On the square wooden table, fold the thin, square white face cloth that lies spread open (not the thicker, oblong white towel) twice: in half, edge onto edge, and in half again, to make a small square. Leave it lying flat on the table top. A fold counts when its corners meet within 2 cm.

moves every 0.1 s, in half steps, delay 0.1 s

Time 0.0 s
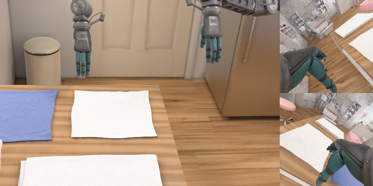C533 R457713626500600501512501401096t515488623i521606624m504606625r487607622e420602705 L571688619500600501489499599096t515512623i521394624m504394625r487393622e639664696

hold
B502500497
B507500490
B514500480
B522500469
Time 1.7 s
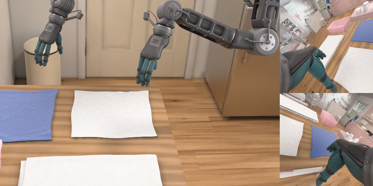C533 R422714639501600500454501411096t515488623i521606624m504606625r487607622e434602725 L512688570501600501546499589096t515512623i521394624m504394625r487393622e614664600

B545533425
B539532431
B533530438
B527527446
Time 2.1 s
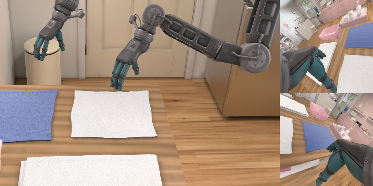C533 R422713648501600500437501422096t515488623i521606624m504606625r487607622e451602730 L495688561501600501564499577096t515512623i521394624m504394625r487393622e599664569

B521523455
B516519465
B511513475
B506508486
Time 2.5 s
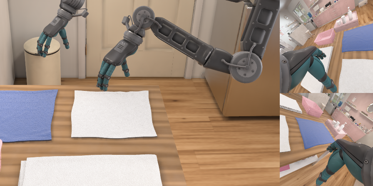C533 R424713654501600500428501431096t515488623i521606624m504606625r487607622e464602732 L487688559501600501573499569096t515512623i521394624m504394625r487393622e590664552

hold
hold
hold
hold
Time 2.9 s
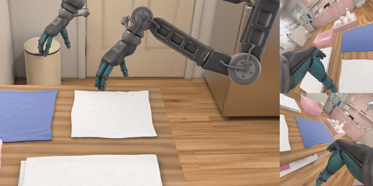C533 R425713655501600500427501432096t515488623i521606624m504606625r487607622e467602732 L486688559501600501574499567096t515512623i521394624m504394625r487393622e588664549

hold
R528502491500506500500t500504501i500496501m500495500r500495500 L512508500500506500500t500496501i500504501m500505500r500505500
R558504483500514500500t500512501i500488501m500488500r500488500 L524516503500514500500t500489501i500512501m500512500r500512500
R589510475500520500500t500510501i500486501m500488500r500488500 L538526504500520500500i500514501m500512500r500512500
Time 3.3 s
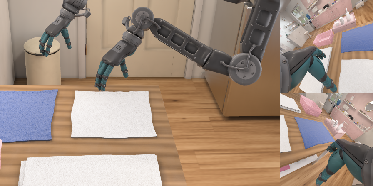C533 R430714653501600500424501435092t515493624i521600626m504601625r488601622e469605733 L488689559501600501577499564093t515507624i521400626m504399625r488399622e591664548

R600512471500522500500t500512500i500489500m500488500r500488500 L544530503500522500500t500487500i500511500m500512500r500512500
R611512467500524500500t500512500i500489500m500488500r500488500 L546534503500524500500t500488500i500511500m500512500r500512500
R619512465500526500500t500512500i500489500m500488500r500488500e585600513 L548536504500526500500t500487500i500511500m500512500r500512500
R626514462500528500500t500512500i500489500m500488500r500488500e595604503 L552540504500526500500t500487500i500511500m500512500r500512500
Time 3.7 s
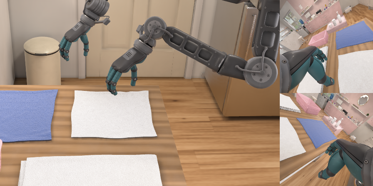C533 R449716648501600500415501447065t515506624i521586626m504587625r488587622e480617738 L496695560500600500585499552065t515493624i521414626m504413625r488413622e601664545

R624514462500528502500t500511500i500489500m500488500r500489500e602604490 L552542504500526500500t500489500i500511500m500511500r500511500
R624518462500526500500t500509500i500495500m500495500r500495500 L552544506500526500500t500497500i500502500m500501500r500506500
R624520462500526500500t500502500i500496500m500496500r500496500 L552550504500526500500t501488498i500507499m500503499r500504500
R624522462500524500500t500502500 L550554504500524500500t500497500i500502500m500503500
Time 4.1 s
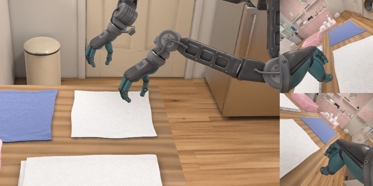C533 R474719640500600500407500464041t515519624i521575626m504575625r488576622e500638736 L506703561500600500593500536045t515483624i521424626m504423625r488425622e614662540

R624526464500522500500t500502499i500496499m500497499e607566456 L550560504500522500500t500496500i500505500m500503500
R619530465500520500500t500502500i500499500m500499500e597552452 L550566506500522500500t501488497i500509498m500506499
R615532466500520500500e593542451 L548570504502520500500t500502500i500499500m500501500
R604534468500518500500e583532451 L544570503502516500500
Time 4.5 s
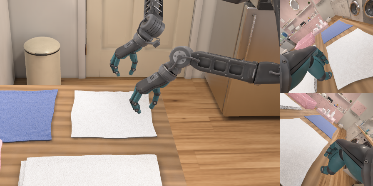C533 R499724632500600500402500479037t515520624i521572625m504573625r488574622e522652728 L517716562500600500598500520027t516472623i521432624m504428625r488426622e625658537

R591536471500514500500 L538568504500514500500t499508502
R569534479500508500500 L528562504500510500500
R554530484500506500500 L520554502500506500500
R528518491 L512534500
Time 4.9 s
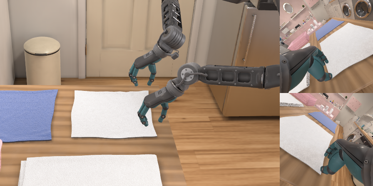C533 R517731627499600500401499488037t515520624i521573626m504573625r488574622e537658719 L524729562500600500599500512038t515479624i521427625m504427625r488426622e631656537

R511508496
hold
hold
R500502500 L498504500
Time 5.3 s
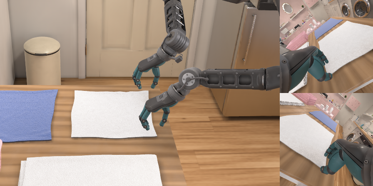C533 R519732626499600500401499489037t515520624i521573626m504573625r488574622e540659717 L525732563500600500599500511038t515479625i521427625m504427625r488426622e632656538

R500520502 L498522498500500502500
R498540502502498502500 L498540498499500506500
R498544500 L498544498
R500536500 L500536500
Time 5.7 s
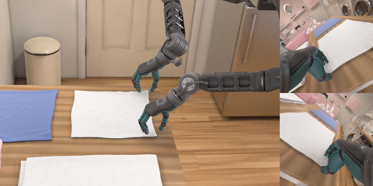C533 R519738627499600500401499489037t515520624i521573626m504573625r488574622e540659716 L525738562498600500599502511038t515479625i521427625m504427625r488426622e632657540

R500522500 L498522500
R500514502i500501500 L502514500
R502512502 L504512499
R502508502i501502500m500502501 L504510499m500498501
L504508499
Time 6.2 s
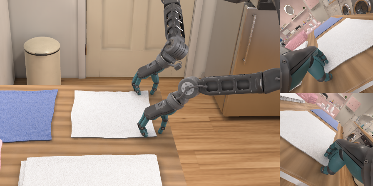C533 R519740626498600500401498489037t514520624i520572625m504572625r488574622e540660715 L524740562497600500599503511038t515481624i521428625m504428625r488426622e631658541

Lt500498500
Ri501502501m500502501 Li500498500m500498501
Lt500498500
Rt501505500i500497501m500497501r500495500 Lt500493500i500504501m500504501r500505500
R500506502i500495500m500496501 Lt500494500i500504501
R502504502i500494500m500495500r500495500 L504506501i500505500m500505500r500505500
Rt500505500i500494500m500495500r500495500 Lt500495500i500507500m500506500r500505500
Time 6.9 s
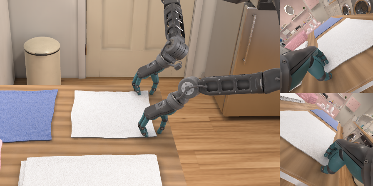C533 R518740626498600500401498489032t515523624i521570626m504570625r488570622e540660715 L524740562497600500599503511032t515477625i521430626m504430626r488430622e631658541

Rt500504500i500494500m500495500r500495500 L508506500t500495500i500507500m500505500r500505500
Rt500504500i500493500m500495500r500495500 Lt500495500i500507500m500505500r500505500
Rt500504500i500493499m500495500r500495500 Lt500495500i500508499m500505500r500505500
Rt500504500i500493499m500495500r500495500 L508508502t500495500i500508499m500505500r500505500
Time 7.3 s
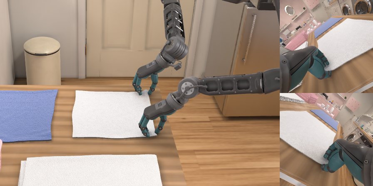C533 R518740626498600500401498489020t515528624i521564626m504564625r488564622e540660715 L524740562497600499599503511019t515471625i521436626m504436625r488436622e631658541

Rt500504500i500493499m500495500r500494500 Lt500495500i500507499m500505500r500505500
R504506503t500505500i500495500m500496500r500494500 Lt500495500i500506500m500505500r500505500
Rt499505500i500495500m500496500r500494500 Lt500494500i500506500m500505500r500505500
Rt499505500i500495500m500496501r500494500 Lt500494499i500506499m500505500r500505500
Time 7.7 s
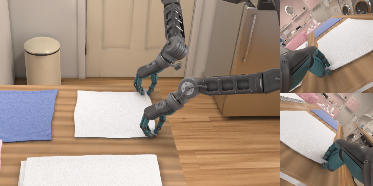C533 R518740626498600500401498488010t516532625i521558625m504559625r488557622e540660715 L524740562497600499599503511009t515466625i521442626m504442625r488442622e631658541

Rt500506500i500497500m500496501r500494500 Lt500493499i500502499m500505500r500505500
Rt500508499i500500499m500495500r500494500 Lt500492499m500505500r500506500
Ri500500499m500494500r500495500 Lt500498499m500505500r500506500
R507506504t501510497i500495499m500498499r500498499 Lt500491497i500506498m500502499
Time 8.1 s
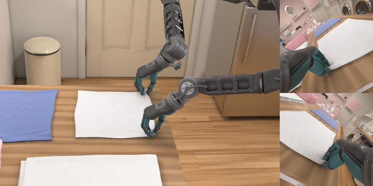C533 R518740626498600500401498489006t515534626i521556626m504555626r487550622e540660715 L524740562497600499599503511004t515464625i521444626m504446626r487448622e631658541

Rt502521492i499488496m500495497 L508508502t501479492i499513496m500506497
R507506504t503531486i499482493m501491495 L508506502t503468486i498519492m500508495
Rt503532484i499481491m501490495 Lt504466484i498520491m501510495
hold
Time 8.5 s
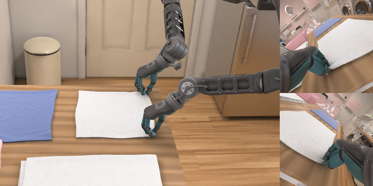C533 R518740626498600500401498488001t516539624i521554626m504554625r487548621e540660715 L524740562497600499599503511000t514461624i519445626m504447625r488452622e631658541

R504504503
hold
hold
R501502504i503481492 L504504503
R497486504 L500490502501500496500
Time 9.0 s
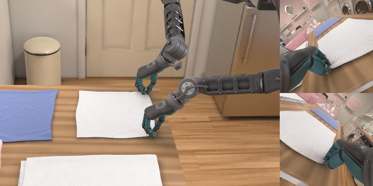C533 R519740626498600500401498488000t514540624i517554625m504554625r487548621e540660715 L524740562497600499599503511000t518460625i525445626m505449625r488452622e631658541

R491468504500500498500 L493472503
R478450500500502498500 L480452500501500496500
R464438497500502498500 L466442495501500496500
R448432494500500498500 L451436492
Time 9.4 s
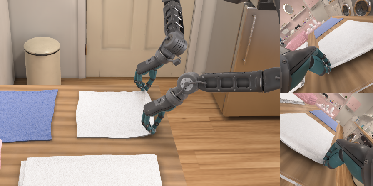C533 R517734626499600500401499489000t514540624i518554625m504554625r487548621e539659717 L523735562499600500599501511000t518460625i525445626m505449625r488452622e630658540

R436430493500500498500e470500508 L438434494
R424436493 L426440493
R416444491 L420446490500500498500
R410452490 L416454489
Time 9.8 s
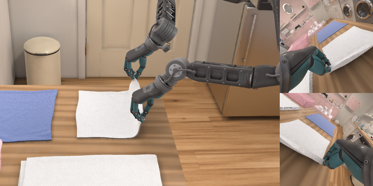C533 R502719625500600500401500489000t514540624i518554625m504554625r487548621e533659718 L509721560500600500599500511000t518460625i525445626m505449625r488452622e617658536

R414458491 L420460492
R444472495 L448476496
L480492498
hold
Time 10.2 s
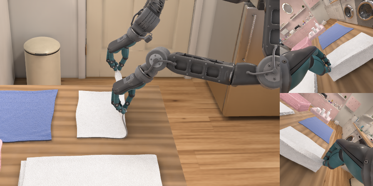C533 R488712623500600500401500489000t514540624i518554625m504554625r487548621e528661716 L495714559501600500599499511000t518460625i525445626m505449625r488452622e607659536

hold
R498500500
hold
hold
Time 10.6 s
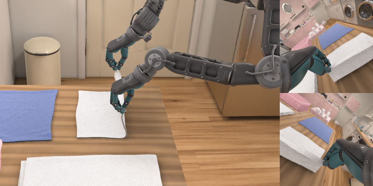C533 R488712623500600500401500489000t514540624i518554625m504554625r487548621e528661716 L495714559501600500599499511000t518460625i525445626m505449625r488452622e607659536

hold
hold
hold
hold
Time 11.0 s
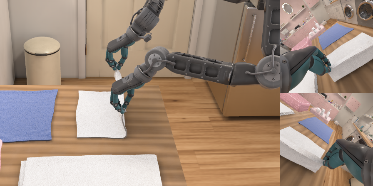C533 R488712623500600500401500489000t514540624i518554625m504554625r487548621e528661716 L495714559501600500599499511000t518460625i525445626m505449625r488452622e607659536

hold
hold
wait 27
R478508498 L480508496e482498496
R456518493 L461516492
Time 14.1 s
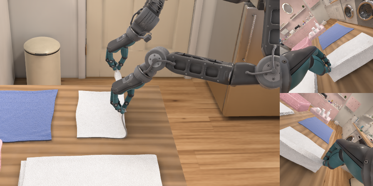C533 R488712623500600500401500489000t514540624i518554625m504554625r487548621e528661716 L495714559501600500599499511000t518460625i525445626m505449625r488452622e607659536

R433526489e464512485 L441522490500502502500
R427530487e459512482 L435528491
R425538489 L433534491
R423544487498498502500 L431538490500500502500
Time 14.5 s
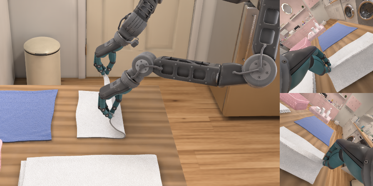C533 R475718621500600501401500489000t514540624i518554625m504554625r487548621e522663713 L484720557500600500599500511000t518460625i525445626m505449625r488452622e597660538

R429552490 L435546489
R436556491 L443552491
R450556494 L454552495
R462550494 L466546495
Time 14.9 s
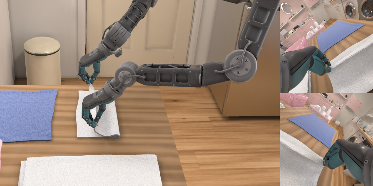C533 R460730618500600500401500488000t514540624i518554625m504554625r487548621e514666707 L470730555500600500599500511000t518460625i525445626m505449625r488452622e581660544

R476544497 L478540498
R488534500 L488532500
R494520499 L494518499
hold
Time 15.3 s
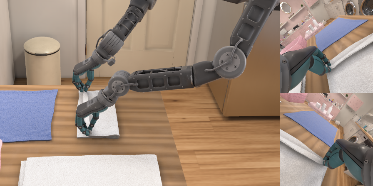C533 R456737618500600500401500489000t514540624i518554625m504554625r487548621e513667704 L467737555500600500599500511000t518460625i525445626m505449625r488452622e577659547

hold
hold
hold
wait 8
R514484503e498496510 L510484502
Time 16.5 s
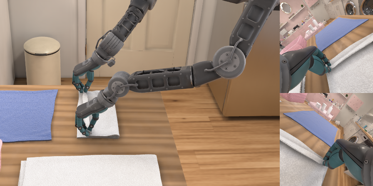C533 R456737618499600500401499488000t514540624i518554625m504554625r487548621e513667704 L466737555500600500599500511000t518460625i525445626m505449625r488452622e576659548

R528468504 L522468502
R540456506 L534456505
R544450505 L538452506
R544448505 L536448505
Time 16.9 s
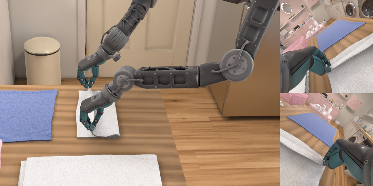C533 R462730619499600499401499489000t514540624i518554625m504554625r487548621e515666707 L471730555499600500599501511000t518460625i525445626m505449625r488452622e582660545

R538456504 L528456504
R510494500 L502494500500500500500e502496492
R478534498 L474532497
R456554495 L458552496
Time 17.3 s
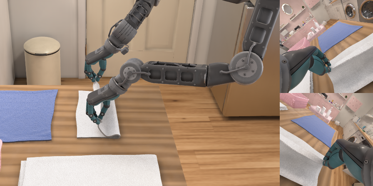C533 R467726619500600500401500488000t514540624i518554625m504554625r487548621e518665710 L475726556499600500599501511000t518460625i525445626m505449625r488452622e588660541

R458552496 L460552496
R468544496e479506482 L468546496
R476534497e482504486 L476534495
R484518499 L486518499
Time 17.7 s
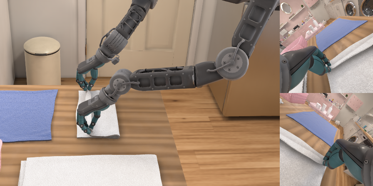C533 R459735618500600500401500488000t514540624i518554625m504554625r487548621e515666706 L467736555500600500599500511000t518460625i525445626m505449625r488452622e578659546

hold
R502502500
hold
hold
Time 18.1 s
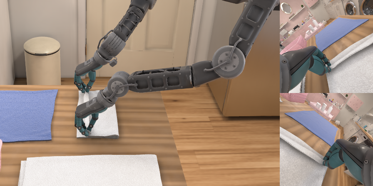C533 R458737618499600500401499488000t514540624i518554625m504554625r487548621e513667705 L466737555499600500599501511000t518460625i525445626m505449625r488452622e576659548

R500500500
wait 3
Rt504530486i501482492 Lt501469485i494518492m500507496
Rt503519491i502490495m500497497r500506501 Lt499482491i495509495m499499498r499493501
Rt500499498i500505499m500508499r500511501 Lt497504498i497494499m499486500r499480502
Rt498486500i496514500m500514500r499522502 Lt498518500i497484500m499481501r499478501
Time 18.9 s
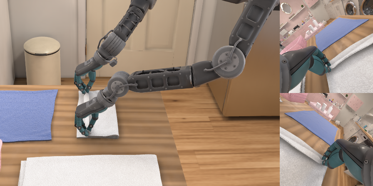C533 R458737618499600500401499488000t517540624i525553625m504554625r487549621e513667705 L466737555499600500599501511000t517460624i524445626m505449624r487451622e576659547

Rt499483501i498514500m500514501r500516500 Lt499522501i498483500m500484501r500480500
Rt499485502i499511501r500508499 Li499486500m500488501r501490498
Rt500495500i500504500m500503500r501502499 Lt500507500i500495499m500495500
Lt500501500i500499500
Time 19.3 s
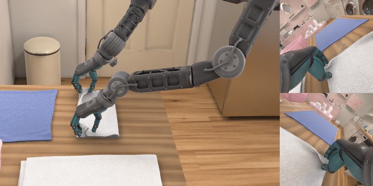C533 R458737618499600500401499488028t515525624i520568625m504569625r487568622e513667705 L466737555499600500599501511036t515479624i521427626m504429625r487427623e576659547

Rt500501500i501499500m500499500 Li500501500
hold
Ri500499500
hold
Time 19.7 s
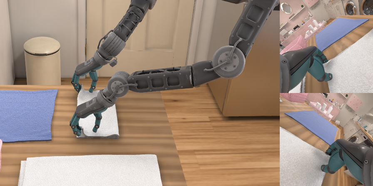C533 R458737618499600500401499488029t515525624i521569625m504569625r488569622e513667705 L466737555499600500599501511038t515480624i521427625m504427625r487426622e576659547

R496498499 L496498499
R482490496 L484492497
R472478496502500498500 L472482496500500498500
R476462497502492498500 L473462494
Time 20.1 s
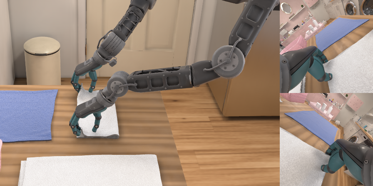C533 R457737618500600500401499488028t515525624i521568625m504569625r488569622e513667705 L465737554499600500599501511038t515480624i521427625m504427625r487426622e575659548

R492456500500480500500 L483450493500504500500
R509460504500462500500 L498452487500510500500
R519468506500450500500e455456560 L505460485500516500500
R521472506500442500500e444446564 L504464482500518500500
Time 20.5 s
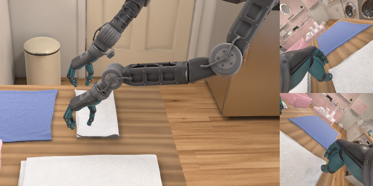C533 R455729618500600500403500475028t515525624i521568625m504569625r488569622e508664709 L461728553500600500600500508038t515480624i521427625m504427625r487426622e573656545

R521476506500440500500e439442559 L504466478500518498500
R523482507500440498500e437440551 L507466475500518498500
R524486505498440498500e434436542 L508466471500518500500
R522492504498440500500e433434531 L511466464500520500500
